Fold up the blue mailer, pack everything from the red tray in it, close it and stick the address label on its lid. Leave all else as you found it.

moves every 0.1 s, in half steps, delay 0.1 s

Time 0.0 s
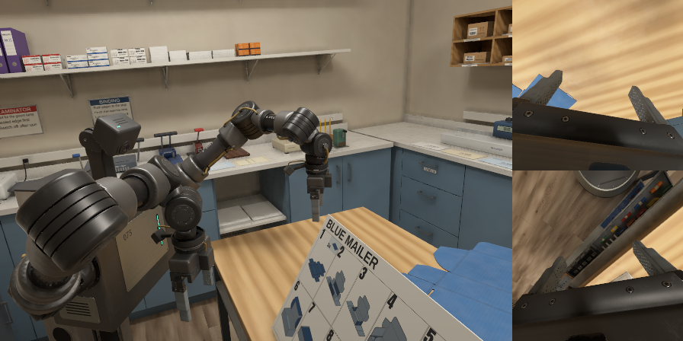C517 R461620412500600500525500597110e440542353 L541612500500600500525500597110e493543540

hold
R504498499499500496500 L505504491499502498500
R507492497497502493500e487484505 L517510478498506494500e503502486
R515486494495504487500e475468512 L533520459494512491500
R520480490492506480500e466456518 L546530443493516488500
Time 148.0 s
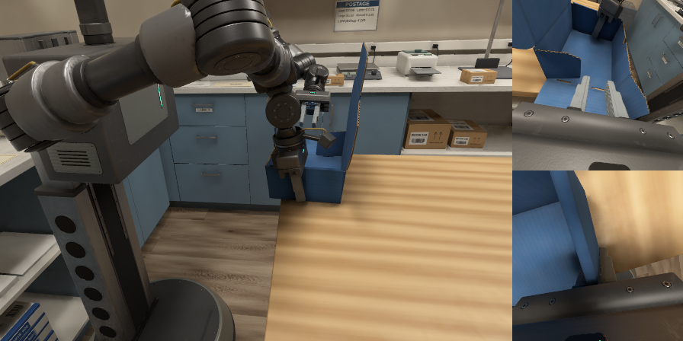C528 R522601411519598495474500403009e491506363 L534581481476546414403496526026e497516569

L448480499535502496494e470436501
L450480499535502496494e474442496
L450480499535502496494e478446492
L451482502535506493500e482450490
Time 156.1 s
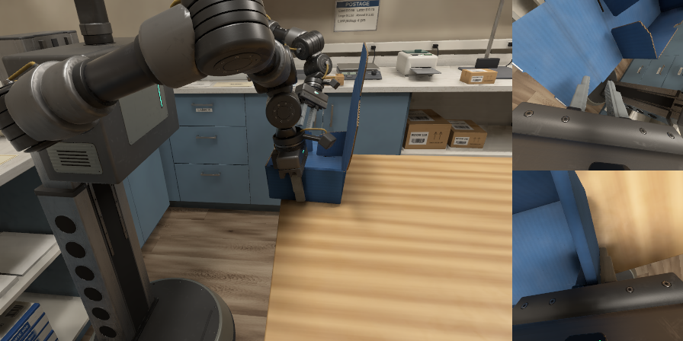C528 R522601411519598495474500403009e491506363 L536591502474576440421447468027e497518571

L522514532498470527500
L522516532498470527494
L523514531496472526500
L523514531496472526495
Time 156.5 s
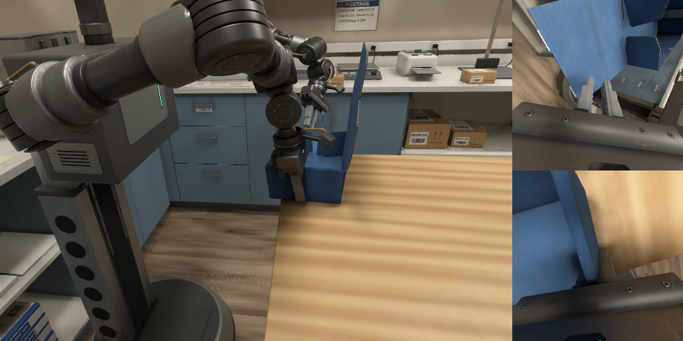C528 R522601411519598495474500403009e491506363 L540594508473569433440434455015e497523572

L522514532498470527500
L522512532498470527497
L522514532496470526500
L523514531496470526495
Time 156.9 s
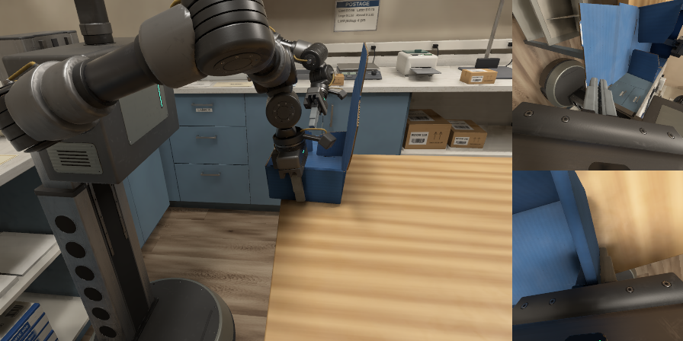C528 R522601411519598495474500403009e491506363 L545596515475563426463424447003e497528573

L522514527497474524500
L519510521497478519500
L512504513499486510500
hold
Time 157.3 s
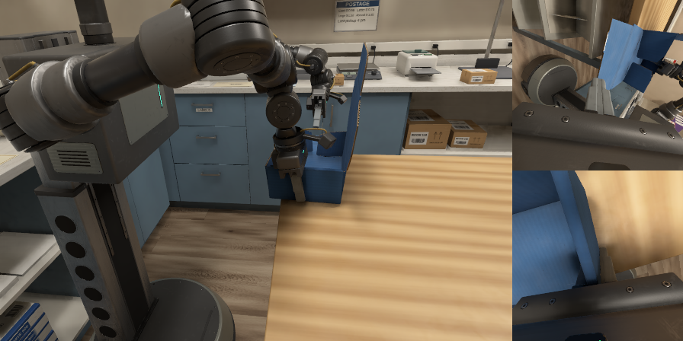C528 R522601411519598495474500403009e491506363 L549599520479558421484418445000e498532573

L502500501
hold
hold
L500510494
L498522490
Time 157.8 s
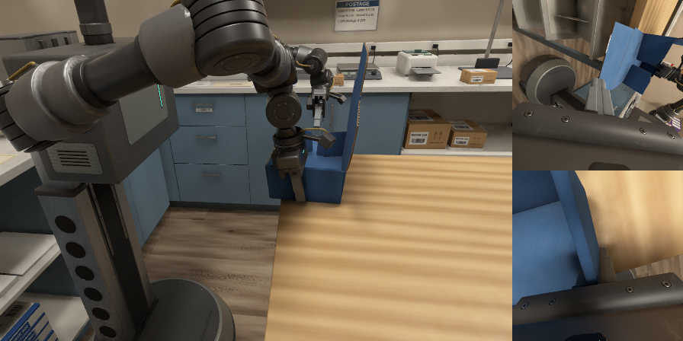C528 R522601411519598495474500403009e491506363 L549599520480558421485418444000e497533573

L499536483
L498542475
L493540465
L490532460
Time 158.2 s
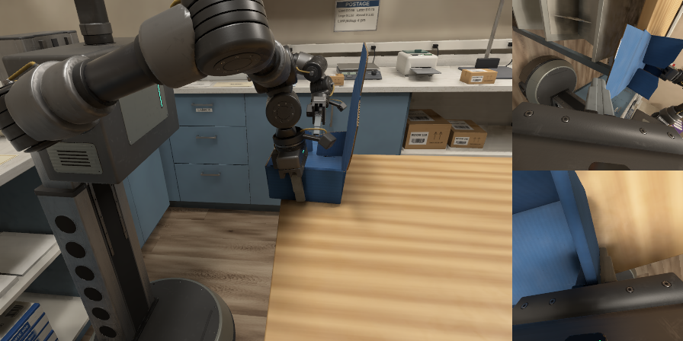C528 R522601411519598495474500403009e491506363 L548606516480558421485418444000e498537572

L490522462500500500500
L494514471
L497496482
L499478489
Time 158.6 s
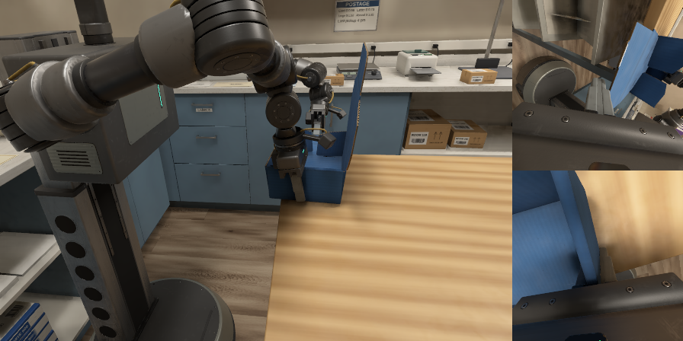C528 R522601411519598495474500403009e491506363 L547610510479558421485418444000e498541572

L498456493
L497444492
L496436489
L496436483
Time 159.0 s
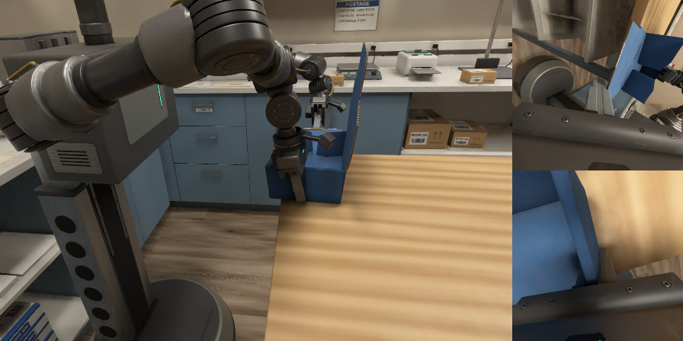C528 R522601411519598495474500403009e491506363 L546601508480558421485419444000e497538574

L497436479
L496440478498500499500
L494442471
L492444467498500496500
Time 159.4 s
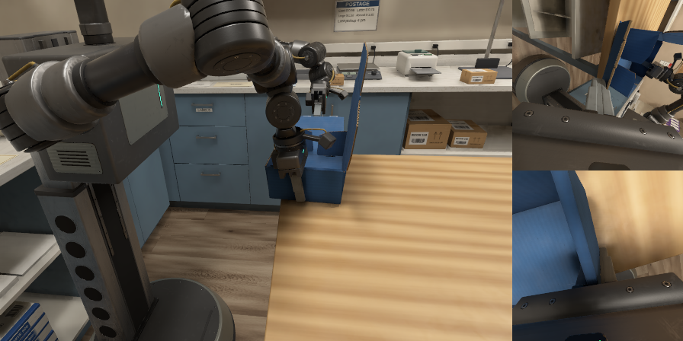C528 R522601411519598495474501404009e491506363 L545589505480558421484418444000e495533576

L489446461
L489450458498500496500e492482506
L490454454497500495500
L488460450498500493500
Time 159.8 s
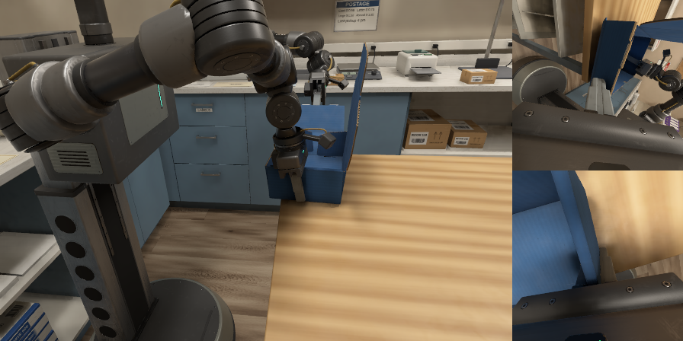C528 R522601411519598495474500404009e491506363 L543579497482558420482419445000e494530577

L488466447500500494500
L485472444502500494500
L483478440504500493500
L483482437507500492514
